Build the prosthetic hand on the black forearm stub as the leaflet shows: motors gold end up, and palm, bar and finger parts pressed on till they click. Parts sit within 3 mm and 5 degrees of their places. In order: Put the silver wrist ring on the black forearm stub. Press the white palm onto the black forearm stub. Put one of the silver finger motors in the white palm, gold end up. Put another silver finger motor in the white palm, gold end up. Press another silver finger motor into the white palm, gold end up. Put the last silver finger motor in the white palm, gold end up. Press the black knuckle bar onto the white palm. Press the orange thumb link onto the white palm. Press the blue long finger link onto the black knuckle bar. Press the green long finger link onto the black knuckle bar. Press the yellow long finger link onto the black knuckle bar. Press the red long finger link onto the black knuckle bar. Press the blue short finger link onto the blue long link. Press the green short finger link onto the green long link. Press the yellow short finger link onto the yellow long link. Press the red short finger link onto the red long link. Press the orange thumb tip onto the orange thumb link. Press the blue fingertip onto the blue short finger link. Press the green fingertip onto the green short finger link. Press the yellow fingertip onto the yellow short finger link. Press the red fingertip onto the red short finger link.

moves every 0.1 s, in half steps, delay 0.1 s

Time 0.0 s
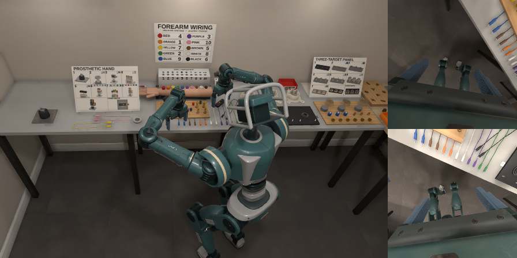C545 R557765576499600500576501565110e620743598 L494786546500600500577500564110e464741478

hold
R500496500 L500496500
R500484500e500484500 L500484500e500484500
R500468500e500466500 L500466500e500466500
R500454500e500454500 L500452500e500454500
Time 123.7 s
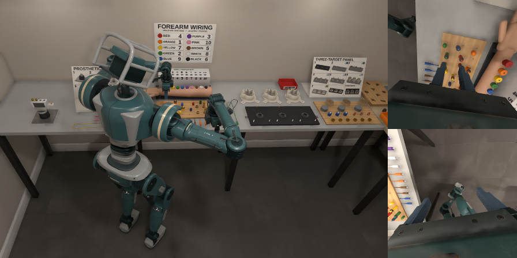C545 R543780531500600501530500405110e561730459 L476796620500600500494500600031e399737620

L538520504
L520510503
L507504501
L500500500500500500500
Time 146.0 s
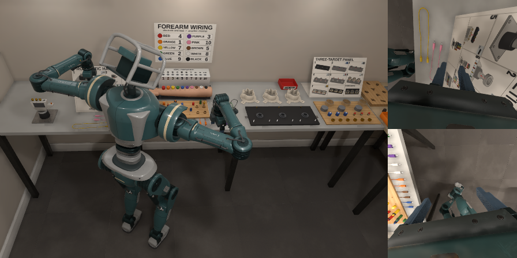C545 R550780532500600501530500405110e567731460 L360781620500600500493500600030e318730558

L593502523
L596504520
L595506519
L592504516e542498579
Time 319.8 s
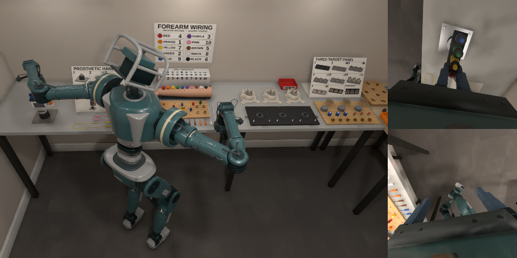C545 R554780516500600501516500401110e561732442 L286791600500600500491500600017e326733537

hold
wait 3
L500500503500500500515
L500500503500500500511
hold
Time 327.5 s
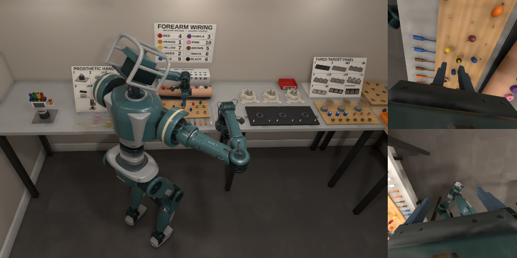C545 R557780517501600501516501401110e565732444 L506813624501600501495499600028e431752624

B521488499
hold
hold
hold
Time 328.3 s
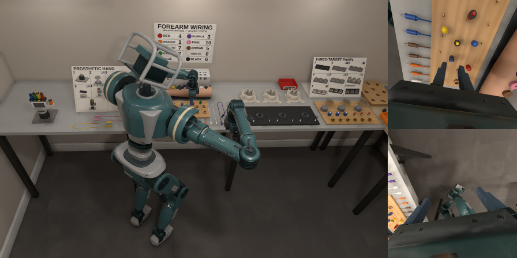C545 R568780522500600500515500401110e574732448 L516813629500600500496500600028e441752628

hold
L501502499
L501504499
L501508499
L501510499
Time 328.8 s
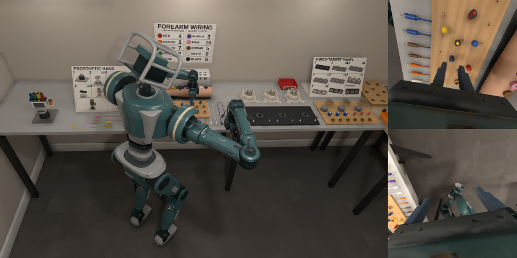C545 R568780522500600500515500401110e574732448 L516813629501600500496500600028e441753628

L501510499
L503510500
L501512499
L501512499
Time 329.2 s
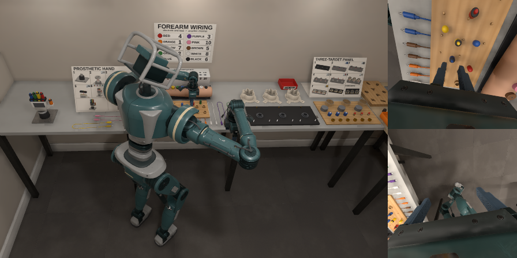C545 R568780522500600500515500401110e574732448 L516815629501600500496500600028e441754628

L500512500
L500512500
L500512500
L500510500
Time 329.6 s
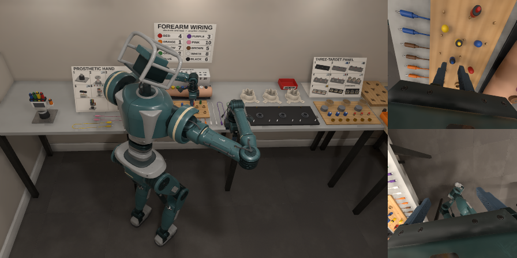C545 R568780522500600500515500401110e574732448 L517818628500600500496500600028e442755627

L500510500
L500510500
L499512501
L499512501
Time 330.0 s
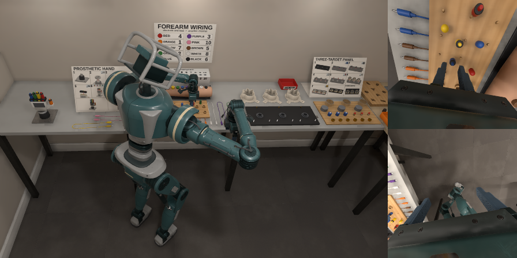C545 R568780522500600500515500401110e574732448 L517820628500600500496500600028e442756627

L500512500
L500510500
L500510500
L500512500
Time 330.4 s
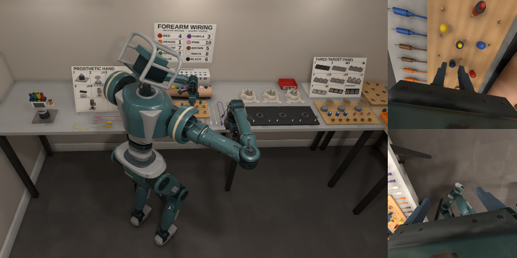C545 R568780522500600500515500401110e574732448 L516823628501600500496500600028e442757627

L501514499
L503512500
L501510501
L500510500
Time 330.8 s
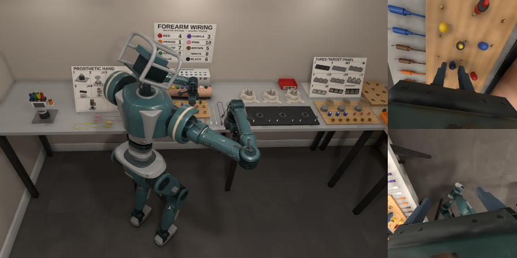C545 R568780522500600500515500401110e574732448 L517825628500600500496500600028e442758626

L500510500
L500508500
L500506500
L500504500
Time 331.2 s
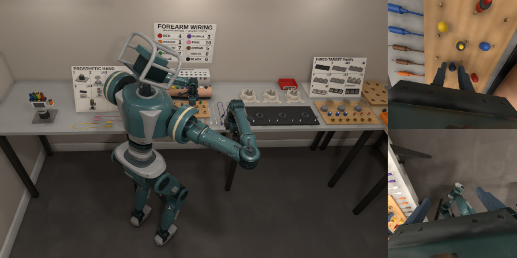C545 R568780522500600500515500401110e574732448 L517827629501600500496500600028e443759626

hold
hold
L500500500500500500472
hold
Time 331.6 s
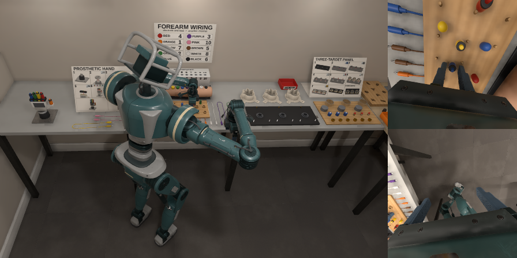C545 R568780522500600500515500401110e574732448 L517828629501600500496500600028e443759625

hold
hold
hold
hold
L499496499
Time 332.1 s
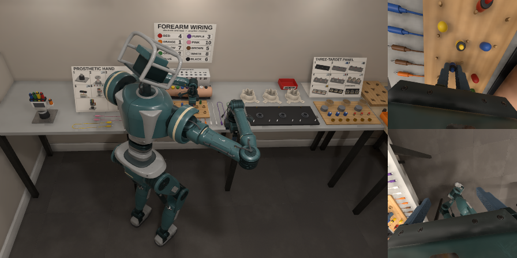C545 R568780522500600500515500401110e574732448 L517828629501600500496500600016e443759625

L499492499
L500484500
L500478500
L500476500
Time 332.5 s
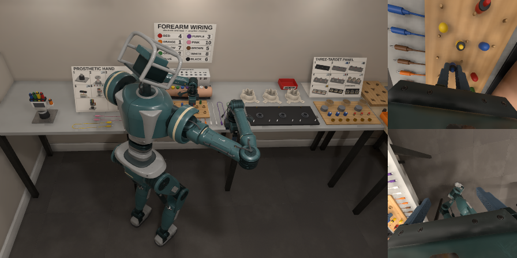C545 R568780522500600500515500401110e574732448 L517826628501600500496500600016e442758626

L500476500
L500480500
L500484500
L500478500
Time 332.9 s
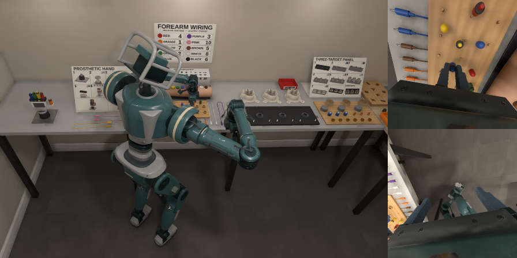C545 R568780522500600500515500401110e574732448 L516821628501600500496500600016e442756627

L500466500
L493448499
L482436498
L460434497
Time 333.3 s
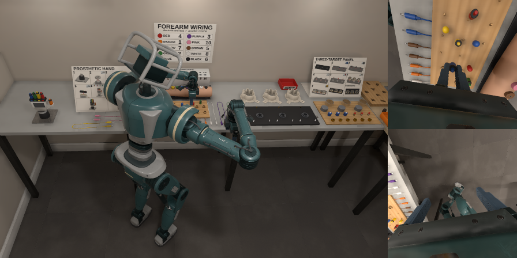C545 R568780522500600500515500401110e574732448 L515812628501600501496499600016e441753628

L438440497
L422450495
L417458495
L415462497
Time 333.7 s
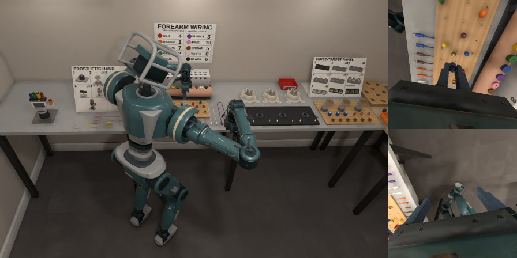C545 R568780522500600501515500401110e574732448 L502800627501600501496499600016e429748633

L415460499
L415460497
L414460495
L412462494
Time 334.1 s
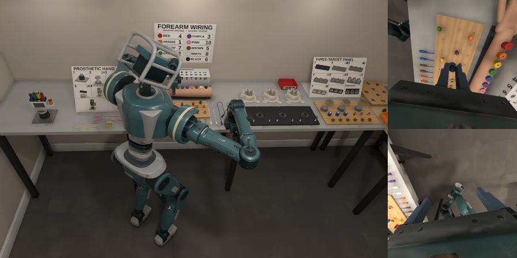C545 R568780522500600501515500401110e574732448 L484791627501600501496499600016e411744634

L412464497
L412468497
L412472497
L410474497
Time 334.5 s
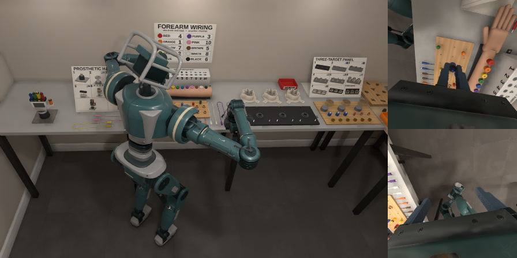C545 R568780522500600501515500401110e574732448 L465784626501600501496499600016e393740631

L408476498
L407478499
L405480501
L404484499
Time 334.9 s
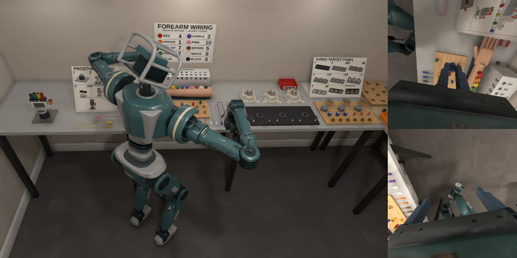C545 R568780522500600501515500401110e574732448 L445779626501600501496499600016e373736622

L405486498
L408486498
L409488499
L409488499
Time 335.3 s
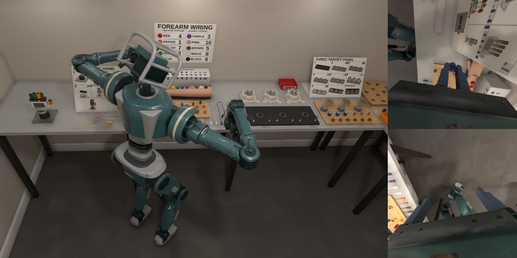C545 R568780522500600501515500401110e574732448 L425776626501600501496499600016e356731606

L408488498e451488411
L408490498
L408492498
L407490497
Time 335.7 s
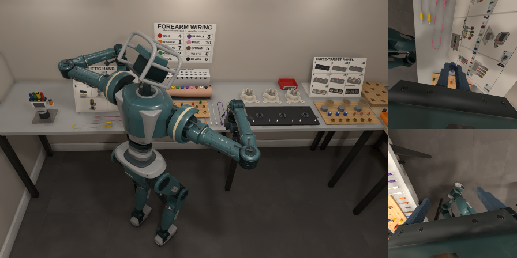C545 R568780522500600501515500401110e574732448 L406773626501600501496500600016e344728586

L407490497
L404492494
L401494491499498501500e489504421
L403496487
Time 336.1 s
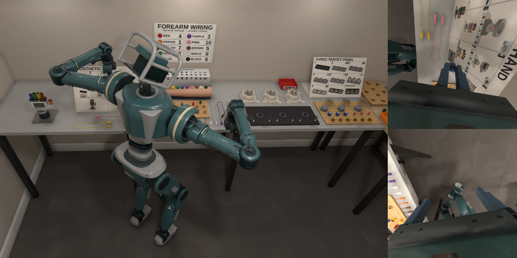C545 R568780522500600500515500401110e574732448 L385772624501600500495500600016e340726567

L407498485
L407496482
L408496481501498501500
L410496480e505508451
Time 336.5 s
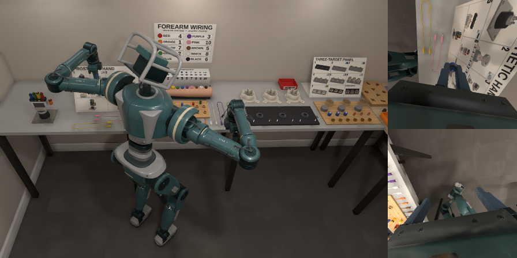C545 R568780522500600501515500401110e574732448 L365771621501600500495500600016e339727553

L411498478500498500500
L410498480499498501500
L410498480499498501500
L408498478e504504479
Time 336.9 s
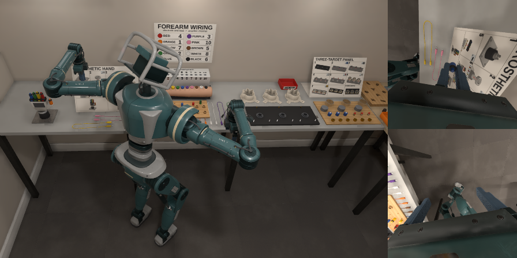C545 R568780522500600501515500401110e574732448 L345770617501600500493500600016e340727544

L407500477500498500500
L407502477
L408502478500498503500
L411502475500498503500
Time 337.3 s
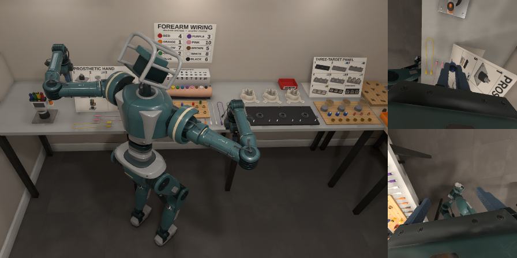C545 R568780522500600500515500401110e574733448 L326770612501600500492500600016e341728540

L412504474
L412504474500498500500e499504507
L412504477
L411504475
